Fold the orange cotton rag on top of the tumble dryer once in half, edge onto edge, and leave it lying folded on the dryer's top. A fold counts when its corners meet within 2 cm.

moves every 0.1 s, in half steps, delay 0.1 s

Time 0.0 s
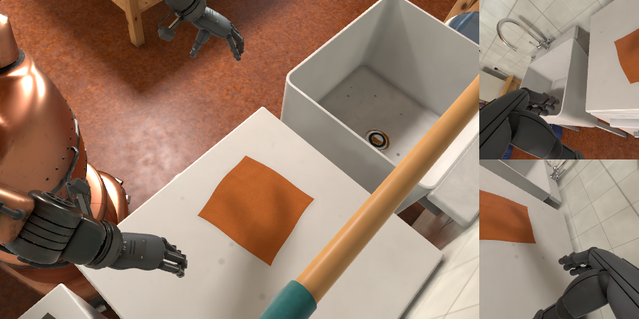C560 R472671296501600500600499502081t513490603i518589604m503590605r489590602e389576300 L495673411501600500400501498081t513510603i518411604m503411605r489410602e413579429

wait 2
Li501500500r500509501
Lm501500500r500536496
Li502500500m502500500r502554473
Lr502545457
Lr502522461
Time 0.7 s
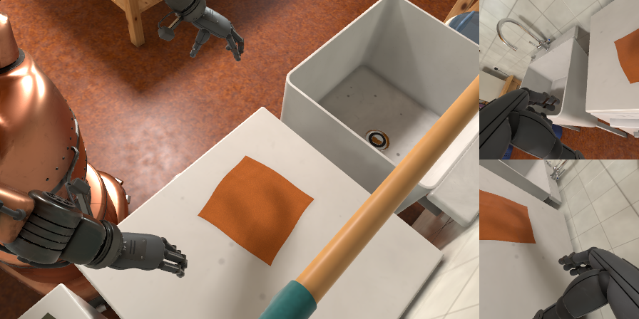C560 R472671296501600500600499502081t513490603i518589604m503590605r489590602e389576300 L495673411501600500400501498081t513510603i519411604m505411605r490456589e413579429

hold
hold
Lr500500496
Lr500499497
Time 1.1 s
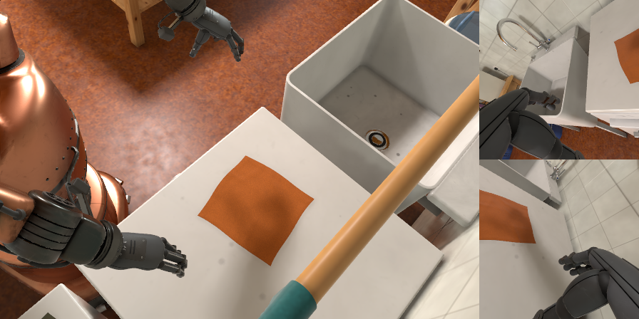C560 R472671296501600500600499502081t513490603i518589604m503590605r489590602e389576300 L495673411501600500400501498081t513511603i520411604m505411605r491467559e413579429

Ri501500500r500491501
Rm501500500r500464495
Ri502500500m502500500r502446473
Rr502456456
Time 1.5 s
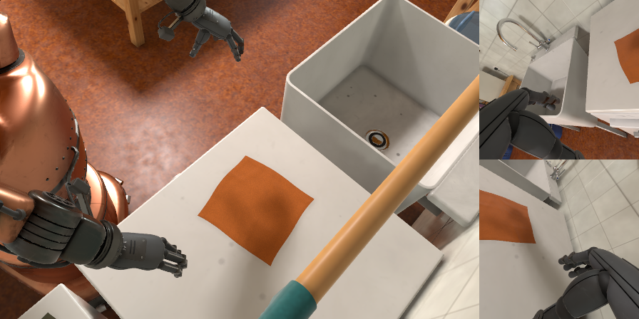C560 R472671296501600500600499502081t513490603i519589604m504590605r489567602e389576300 L495673411501600500400501498081t513511603i520411604m505411605r491466556e413579429

Rr502479460
hold
hold
Rr500500497
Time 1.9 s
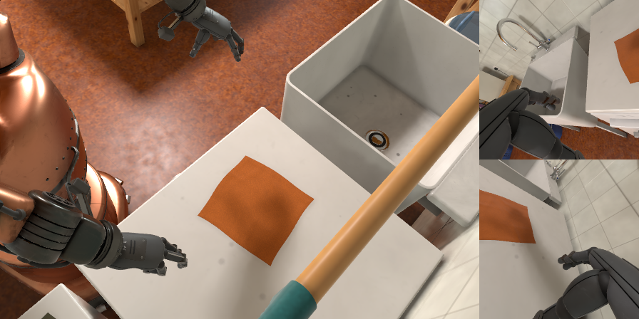C560 R472671296501600500600499502081t513489603i520589604m505590605r491534558e389576300 L495673411501600500400501498081t513511603i520411604m505411605r491466556e413579429

R500504500 L500504500
R500514500e500516500 L500514500e500516500
R500530500e498532501 L500530500e499532502
R498544501e500542500 L498544501e500542500
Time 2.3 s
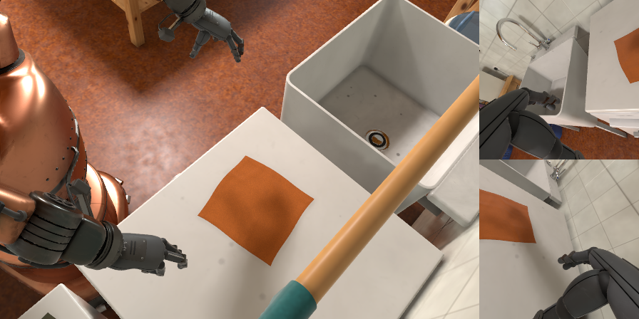C560 R472674296501600500600499502081t513489603i520589604m505590605r491534556e390579300 L496676411501600500400501498081t513511603i520411604m505411605r491466556e413583428

R500550500e505544497 L498552501e504542491
R500548500e503544497 L500548500e504542493
R500544500e501542498 L500542500e501542498
R498538501e498540501 L500538500e498540501
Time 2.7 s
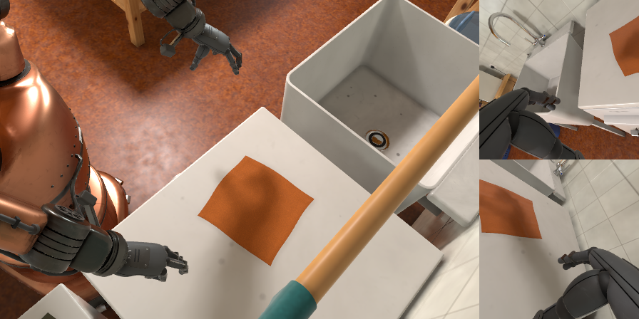C560 R472685296501600500600499502081t513489603i520589604m505590605r491534556e390589299 L496686411501600500400501498081t513511603i520411604m505411605r491466556e414592427

R498538501e498540501 L498538501e500540500
R500538500e500540500 L500538500e500540500
R500538500e500540500 L500538500e500540500
R500538500e499540502 L500538500e499540502
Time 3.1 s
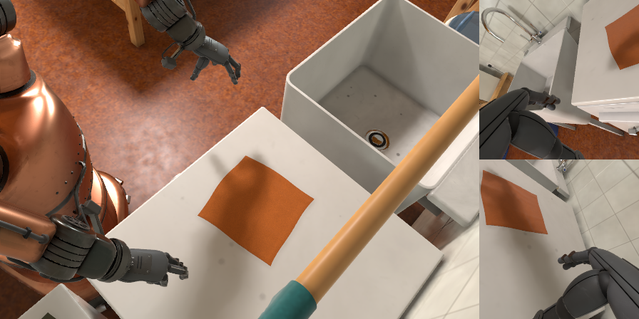C560 R472693296501600500600499502081t513489603i520589604m505590605r491534556e390598299 L496695411501600500400501498081t513511603i520411604m505411605r491466556e414601427

R500532500e495538505 L498532501e496540509
R500518500e493526504 L500518500e494528510
hold
hold
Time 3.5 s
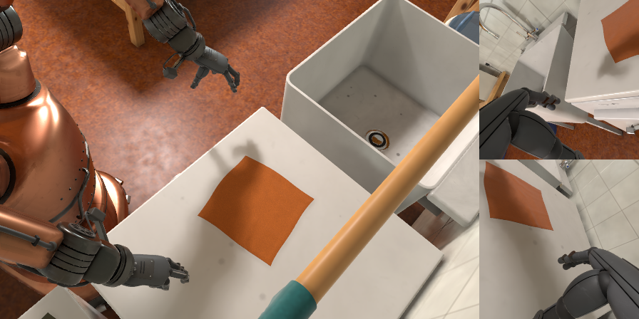C560 R472699296501600500600499502081t513489603i520589604m505590605r491534556e389603300 L496701411501600500400501498081t513511603i520411604m505411605r491466556e413607429

hold
hold
hold
R510504514500506500500t500511501i500486501m500488500 L510504485500508500500t500488501i500514501m500512500
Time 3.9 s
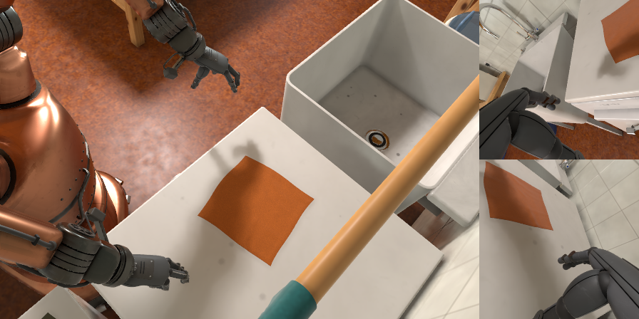C560 R472699296501600500600499502081t513489603i520589604m505590605r491534556e389603300 L496701411501600500400501498081t513511603i520411604m505411605r491466556e413606429

R522508527500510500500t500512501 L522506467500516500500
R532510535500512500500t500513501i500487500m500488500 L530510459500520500500t500487501i500513500m500512500
R534510534498514501500t500512500i500491500m500488500 L530508457500520500500t500489500i500509500m500512500
R533508537498516501500t500505500i500495500m500495500 L531508453500522500500t500494500i500502500m500504500r500500499
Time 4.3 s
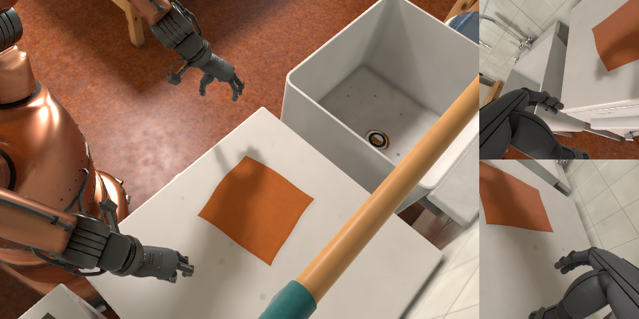C560 R477701302501600500600499495061t513502605i520574605m505577605r491534556e398602309 L500702404501600500401501510061t513498605i520426605m505423605r491466556e419611429

R539508546500518500500t500505500i500496500m500495500 L539510444498526501500t501479498i499510499m500510498r500500498
R547512552500520500500t500504500 L545512434498530501500t500495500i500502500m500503500r501500500
R550514555498522501500t501519498i500492499m500491498r500500498 L546514432500532500500t501479496i499512499m500512498r500500499
R550514555498522499500t500506500i500496500m500496500r500500499 L548514430500534500500t500506500i501498500m500500501r500500501
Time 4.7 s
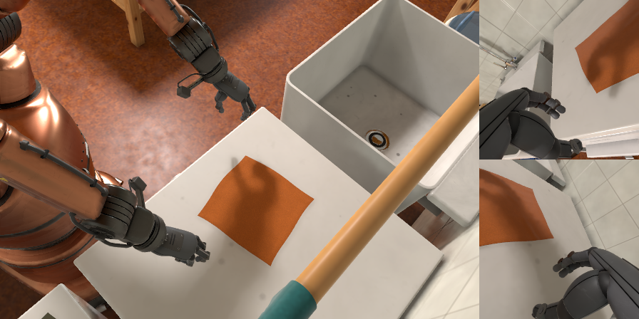C560 R486703312500600500598500480048t513509605i520569605m505571605r491534556e410604327 L509704391500600500405500530039t513484604i519433605m505432605r492466555e430621432

R548514556499522498500t501520496i499490499m500489498r500500498 L548512431498532501500
R548516556500522500500t499492501i500504501m500503501r500500501 L548512431498532501500m500495501
R545516554500520500500i500505500 L545512434499532498500
R542514551500518500500m500506501 L541512437499530498500
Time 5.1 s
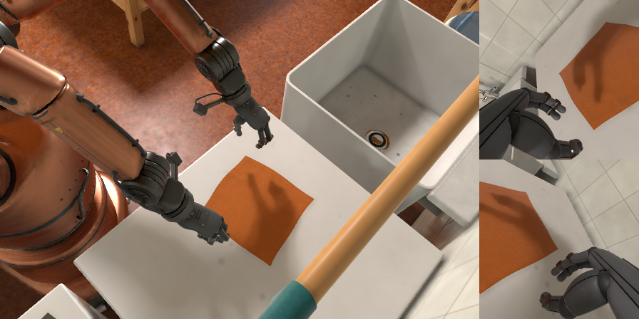C560 R497707324500600500593500464032t513520604i519564605m505564605r491534554e419611349 L520707376499600500415499553044t513488604i520432605m505432605r492466555e441638430

R533510539500516500500t500494500 L532508450499524498500
R524508527500512500500e513526540 L524506465500516500500
R512504515 L511502480500508500500
R503500503 L502500493
